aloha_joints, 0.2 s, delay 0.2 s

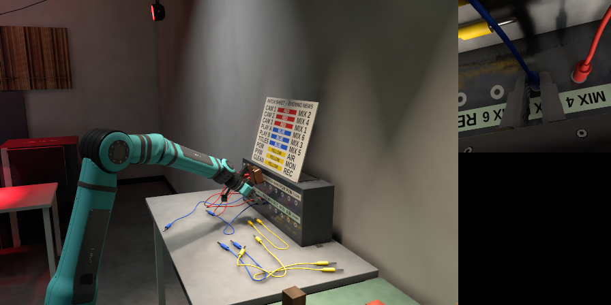R joints -43 14 99 -47 33 65, 742 518 78, 73 14 -67, -19 98 0, 13. Camera 390 -941 604, 15 97 -20, 99 -15 -1
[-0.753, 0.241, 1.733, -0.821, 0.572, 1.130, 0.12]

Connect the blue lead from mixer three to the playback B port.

[-0.762, 0.224, 1.741, -0.831, 0.588, 1.147, 0.29]
